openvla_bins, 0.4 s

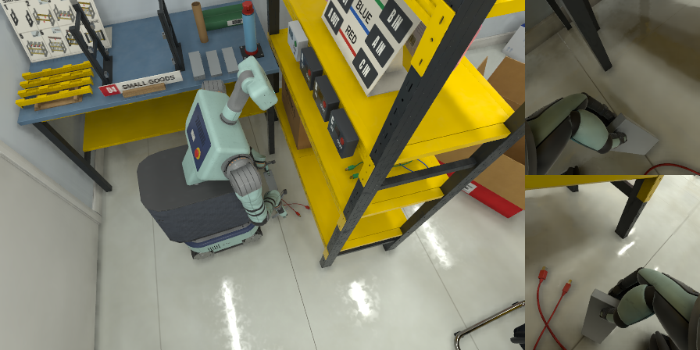R 126 214 1794, 12 6 99, 43 90 -10, 9, tips 11 29 104, 16 49 105, 4 51 105. L 37 -13 1934, 36 75 56, 15 55 -82, 9, tips 14 -27 104, 18 -49 105, 4 -49 105. Base. Camera 1829, -5 -50 -86

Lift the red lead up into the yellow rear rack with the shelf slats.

130 129 124 129 142 144 0 129 128 128 128 128 128 128 128 128 128 126 125 130 129 127 0 128 128 128 128 128 128 128 128 128 128 128 128
